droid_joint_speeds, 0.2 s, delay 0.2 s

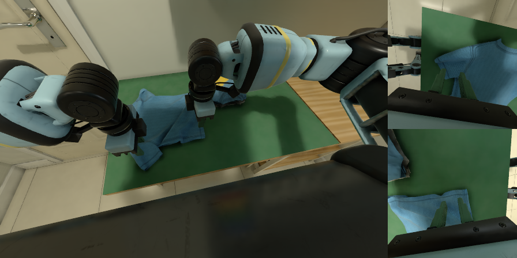R joints 124 29 -92 110 89 -89 -9, 464 -88 61, 0 0 -100, -100 0 0, 26. L joints 118 35 -83 126 88 -95 -2, 399 112 75, 1 0 -100, 100 -4 1, 32. Torso joints 305. Base. Camera 212 -14 430, 51 -11 -85, -20 -98 0

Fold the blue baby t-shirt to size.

[-0.05, 0.02, -0.03, 0.21, -0.07, 0.02, 0.19, 0.76, -0.12, 0.01, -0.10, 0.20, -0.17, 0.04, 0.23, 0.71, 0.000, 0.000, 0.000, 0.00]
